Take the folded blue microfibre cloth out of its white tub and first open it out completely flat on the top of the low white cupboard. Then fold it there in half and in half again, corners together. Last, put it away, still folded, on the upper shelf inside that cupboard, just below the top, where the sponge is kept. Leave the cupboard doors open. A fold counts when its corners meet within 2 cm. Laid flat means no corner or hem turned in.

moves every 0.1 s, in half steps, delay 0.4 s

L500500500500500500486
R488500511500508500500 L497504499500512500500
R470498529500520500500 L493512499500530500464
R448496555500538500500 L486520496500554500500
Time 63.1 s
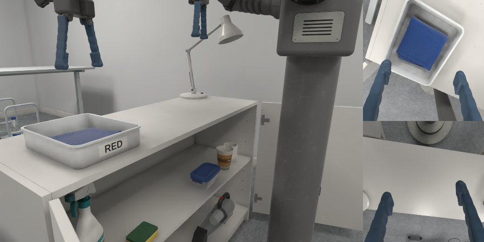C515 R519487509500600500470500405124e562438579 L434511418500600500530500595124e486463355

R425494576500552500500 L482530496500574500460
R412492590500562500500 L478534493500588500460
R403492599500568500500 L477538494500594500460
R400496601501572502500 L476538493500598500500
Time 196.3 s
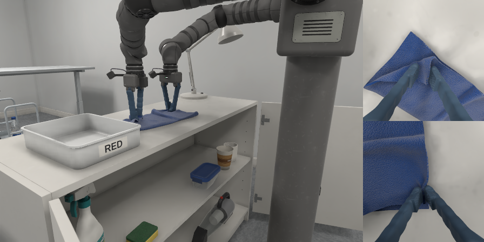C515 R489564522500600500426501567003e546459568 L457563481500600500528500596015e479469405

R501502502
hold
hold
hold
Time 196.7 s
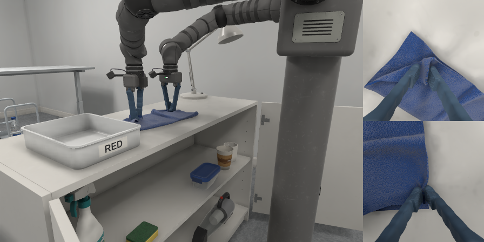C515 R489564522500600500426501567003e546459568 L457563481500600500528500596014e479469405

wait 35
R504488498 L497490495
R508464494 L494468485
R512442489 L491446475
R517428484 L490432469500500500495
R516438487 L492440472
R511458492 L495462482
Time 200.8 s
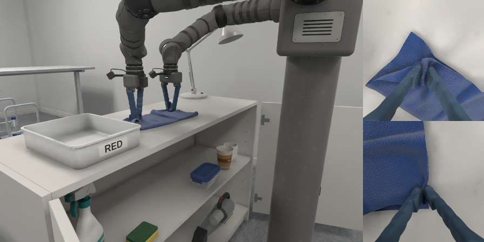C515 R489563522500600500426500567003e547458568 L457562480500600500528500596006e479468404

hold
L498494496
R500498500
hold
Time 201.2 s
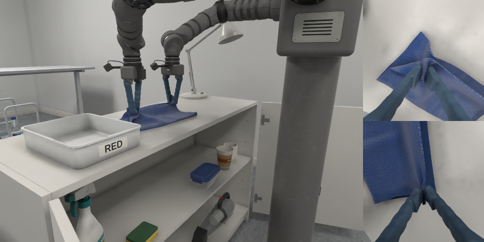C515 R491553520500600500425500567003e548451570 L456553476500600501528500596006e477463399

hold
hold
hold
hold
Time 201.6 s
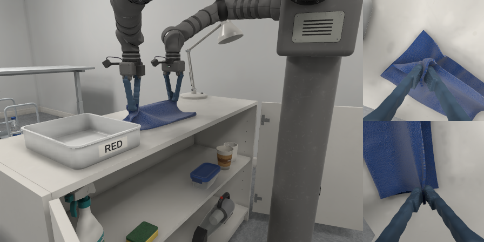C515 R491552520500600500426500567003e548451569 L456552475500600500528500596003e477462398

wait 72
R501498502 L500498500500502500500
R497488504 L496488500500516500500
R495474507500498500500 L489474501500534500500
R490458512500496500500 L483458502500554500500
R488448516500492500500 L479448502500570500500
R485442519500492500500 L477442503500580500500
R485438519500492500500 L474438502500584500500
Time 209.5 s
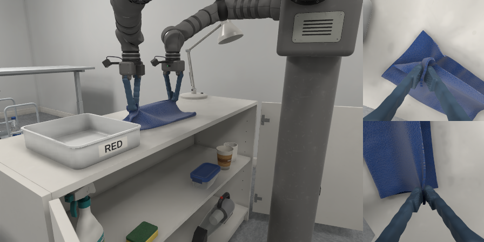C515 R491551520500600500426500567003e548451570 L456551476500600500532500595003e477462398

R485438519500492500500 L474438502498586501500
R485436519502492499500 L474436502498586501500
R485438519502492499500 L474438502498586501500
R484434520502492499500 L473436501498586501500
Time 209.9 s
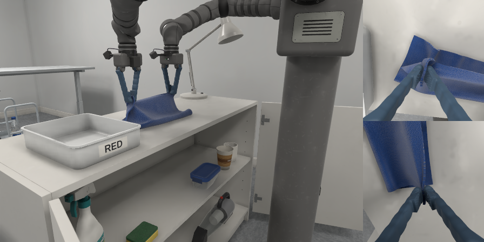C515 R489543522500600499423500564003e550447570 L453543476500600501563499578003e477461398

R482426521 L470426503498584501500
R476412524500494500500 L465412503499580503500
R469394528 L461394507499576503500
R464378530 L457378509498572501500
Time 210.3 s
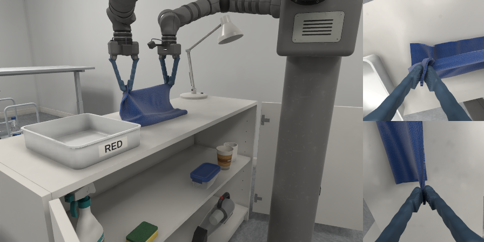C515 R487534525500600500421500561003e551441571 L449534477501600501591499542003e477459399

R460366531 L456368510498570501500
R460362531 L454360511498568501500
R460358531 L454360511498568501500
R459362529502500499500 L454362511499566503500
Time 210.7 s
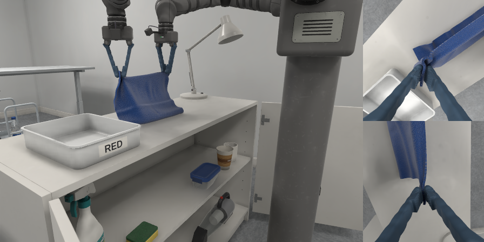C515 R482518529499600499419500558003e553432570 L444518478500600501600500496002e478454402

R462376527 L460376510499560503500
R469398523 L465398507499550503500
R480430513 L480434506500532500500
L488464504500518500500
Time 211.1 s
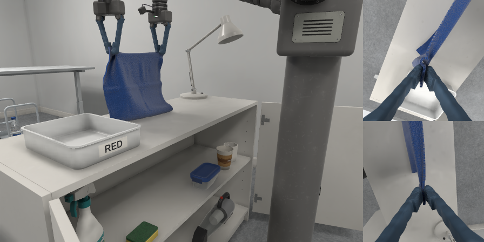C515 R476497533500600499419500558003e553423565 L437497481501600500592499461002e479445410

R495484503
hold
L501498502
hold
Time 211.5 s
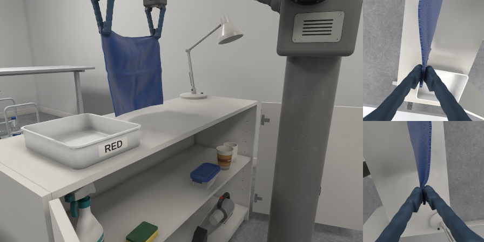C515 R472484536500600500419500558003e552417560 L433484481500600500582500442002e482439417

hold
hold
hold
hold
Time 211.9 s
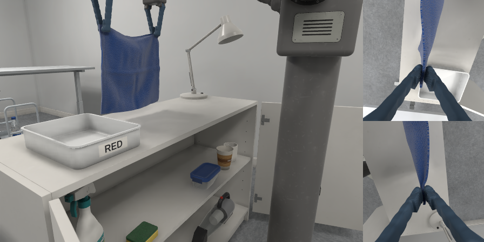C515 R472483536500600500419500558003e552417560 L432483482500600500581500441002e482439418

hold
hold
hold
hold
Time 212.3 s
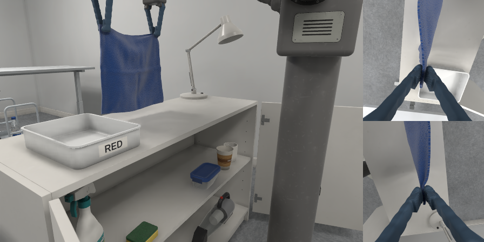C515 R472483536500600500419500558003e552417560 L432483482500600500581500441002e482439418

hold
hold
hold
hold
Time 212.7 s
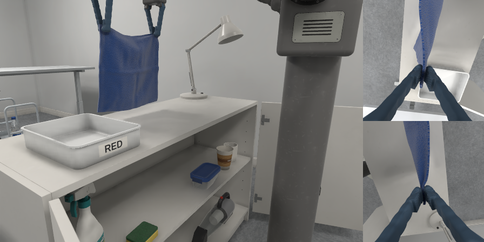C515 R472483536500600500419500558003e552417560 L432483482500600500581500441002e482439418

hold
hold
hold
hold
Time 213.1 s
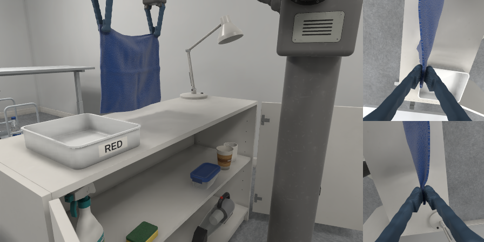C515 R472483536500600500419500558003e552417560 L432483482500600500581500441002e482439418

hold
hold
hold
hold
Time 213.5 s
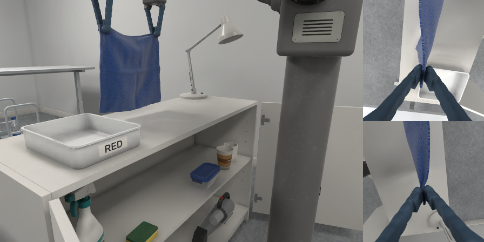C515 R472483536500600500419500558003e552417560 L432483482500600500581500441002e482439418

hold
hold
hold
hold
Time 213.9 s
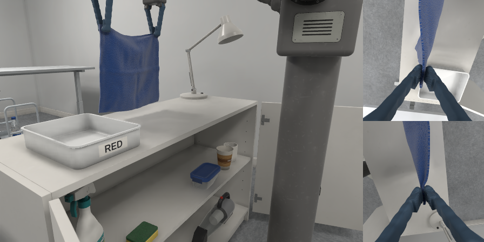C515 R472483536500600500419500558003e552417560 L432483482500600500581500441002e482439418

hold
hold
hold
hold
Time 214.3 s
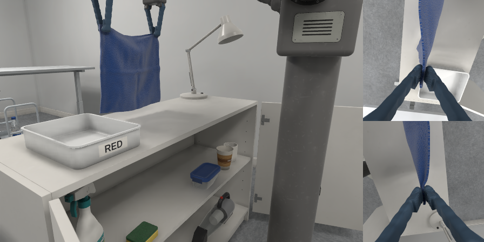C515 R472483536500600500419500558003e552417560 L432483482500600500581500441002e482439418

hold
hold
hold
hold
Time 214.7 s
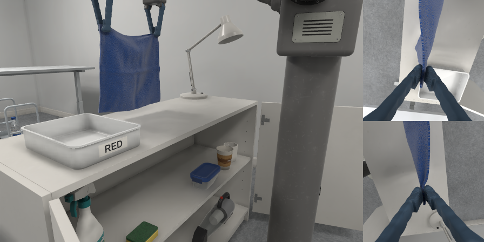C515 R472483536500600500419500558003e552417560 L432483482500600500581500441002e482439418

hold
hold
R507526496 L506524494
R518552488e507514517 L517552489
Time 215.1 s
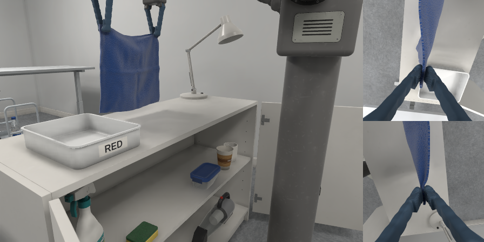C515 R472483536500600500419500558003e552417560 L432483482500600500581500441002e482439418

R541580471 L540580472
R562594455 L561594454
R580600442 L582600441
R589602437 L590604434
R591604433 L594606434
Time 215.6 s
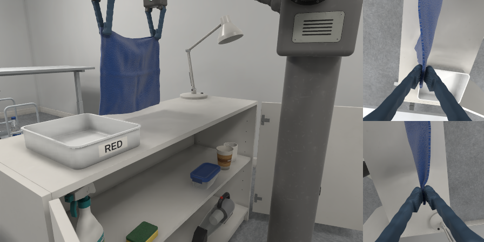C515 R474489534500600500419500558003e552418562 L434489480500600500581500441002e480442413

R592606435 L594608434
R591606433 L594608434
R592606435 L591608433
R592606435 L591608433
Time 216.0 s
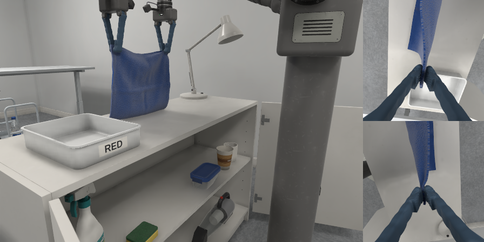C515 R486505525500600501419499558003e556423569 L447504471499600500581501441002e477452394

R592604435 L592606435
R592606435 L592606435
R591606433 L592606435
R591606433 L592606435
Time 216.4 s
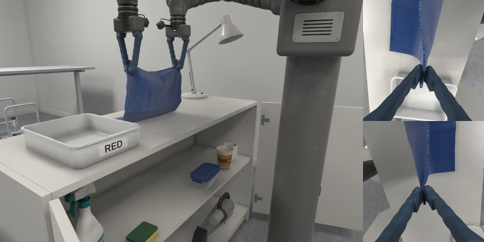C515 R500521515500600500419500558003e556431572 L461521461499600500581501441002e478461379

R591604433 L592606435
R591602436 L591604436
R587598438 L587600438
R576586446 L576586446
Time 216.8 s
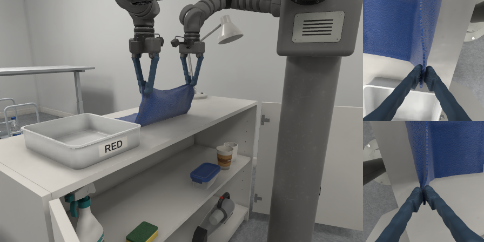C515 R512535507500600500419500558003e554437572 L473535452500600500581500441002e481468370

R564574455 L564572455
R553560463 L553560463
R545550469 L545550469
R532534479 L530534480
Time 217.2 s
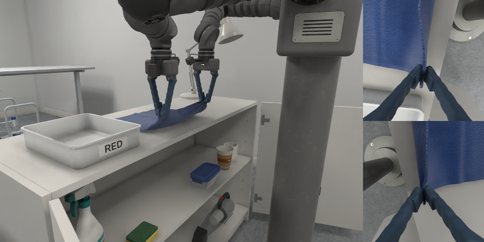C515 R527553496500600500419500558003e547450568 L488553441500600500581500441002e487479358

L518520488
hold
hold
hold
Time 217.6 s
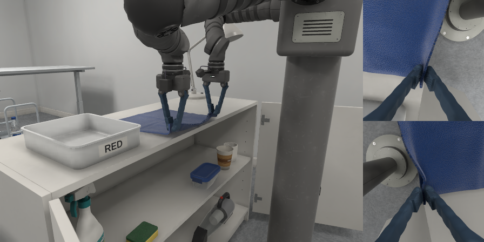C515 R534561491500600500419500558003e544456565 L495561437500600500581500441002e490483354

hold
hold
hold
hold
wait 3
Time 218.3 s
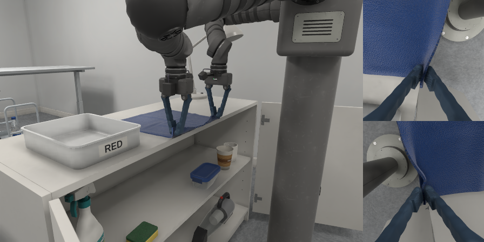C515 R535562490500600500419500558003e543459564 L496562436500600500581500441002e491484353

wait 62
R490482507 L489480508
R477462517e510460510 L475458518
R459436529 L457432530
R445418541 L442414540
R433408549 L431404548
R427406555 L423402555
R424410557 L417406558
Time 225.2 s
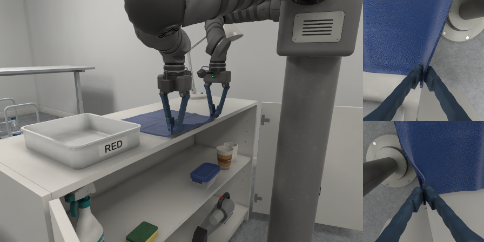C515 R534559491500600500419500558003e544457565 L494559437500600500581500441002e490483354

R417418560 L413414562
R410438566 L402434568
R404464571 L398462572
R403498574 L395500574
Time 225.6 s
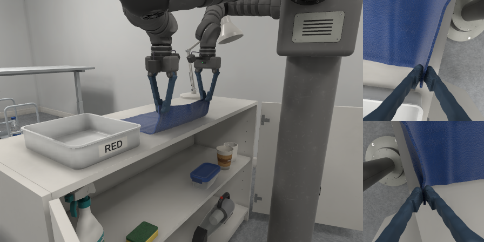C515 R522544500500600500419500558003e550443570 L482543445501600500581500441002e484473362

R405530573 L397534571
R410556569 L402560568
R416570563 L409576562
R429568554 L423576552
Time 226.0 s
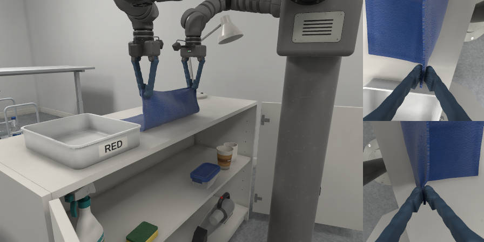C515 R508537510501600500419501558003e554439572 L467535456501600500581499441002e480469374

R445558545 L438564542
R465538528 L460544526
R481520515
hold
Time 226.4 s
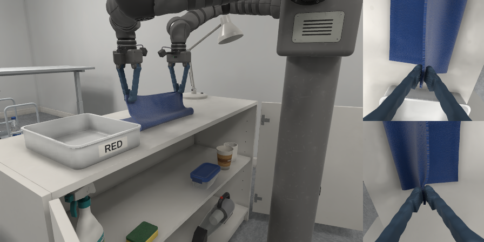C515 R495545520501600499419501558003e551445571 L453545466502600500581498441002e479475388

L498504501
hold
hold
hold
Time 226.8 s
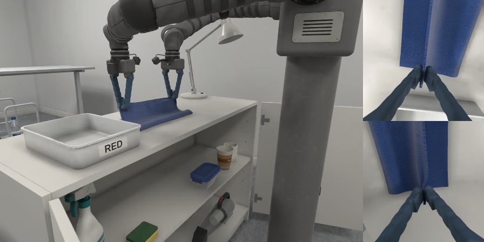C515 R491550524500600500419500558003e550448571 L448550469501600500581500441002e480478393

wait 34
R490516507 L491514505
R481530515 L483530511
R473546521 L474546516
R469552523 L469552519
R469552523 L469552519
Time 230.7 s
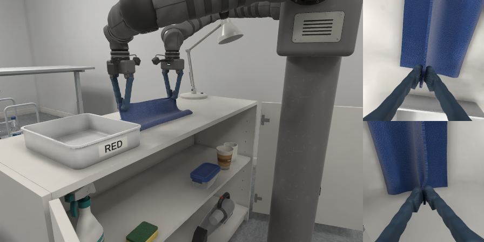C515 R490550524500600500419500558003e550449571 L448550470500600500581500441002e480479393

R473548521 L473548517
R480534518 L481536510
hold
hold
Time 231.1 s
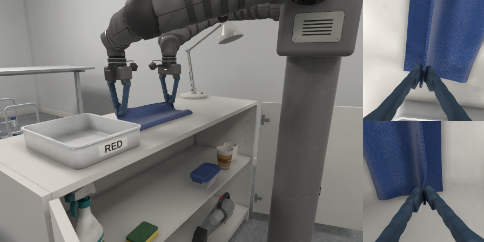C515 R486558527501600500419501558003e547454569 L444558472501600500581499441002e481482399

L498502501
hold
hold
R495500503500500500530 L495498503500500500531
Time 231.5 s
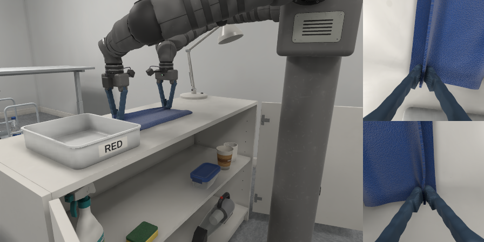C515 R484562529500600500419500558003e546457568 L441562474500600500581500441002e482485402

R490496507500500500537 L490496507500500500538
R482488512 L482488514
R477478517 L477478517
R480456513 L480456513
R492438506 L489438506
R522428490 L517428482
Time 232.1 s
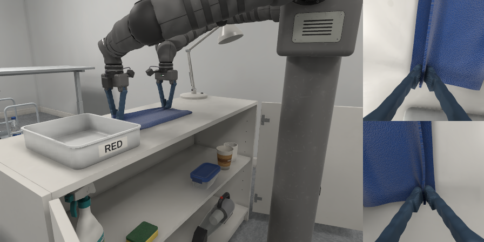C515 R483562530500600500419500558003e546457568 L440562474500600500581500441012e482484403

R554430474 L544430459
R568442466 L553442447
R564458468 L552458449
R545476478 L536476465
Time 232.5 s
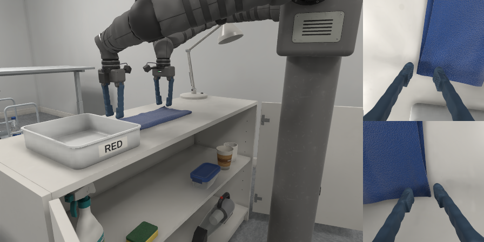C515 R480555532500600500419500558040e547452568 L438555476500600500581500441040e481480404

L521488480
hold
hold
hold
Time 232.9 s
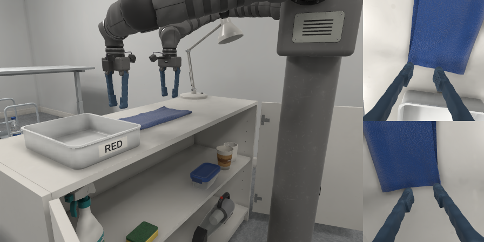C515 R489546527499600500419499558040e552446572 L445546469499600501581501441040e479477392

hold
R493478517 L502500499500518500497
R485456535 L504502500500536500494
R474426562 L506502499500560500500
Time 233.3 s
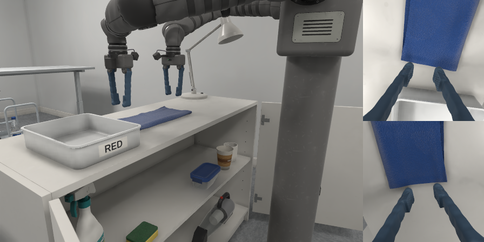C515 R491546526500600500419500558040e552446572 L447545467500600500581500441040e479477390

R468408576 L509504500500578500500
R464394585 L511504499500590500500
R465386587 L511504499500594500496
R465382587 L511504499500596500500
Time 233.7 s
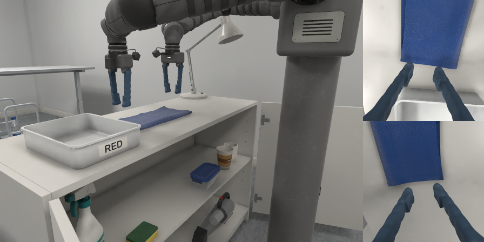C515 R490541530500600500419500558040e554443574 L447546467500600500572500430040e480477390

R463380588 L511504499500596500500
R463380588 L511504499500596500500
R463380588 L511504499500596500500
R464380585 L511502499500596500500
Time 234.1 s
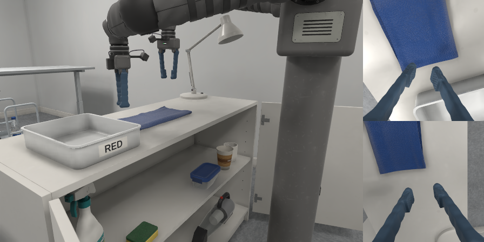C515 R484524544500600500419500558040e558435575 L449546467500600500531500405030e480480390

R465382584 L511504499500594500500
R467394574 L509504500500584500500
R472410562 L506502499501570502500
R481440542 L504502500500546500500
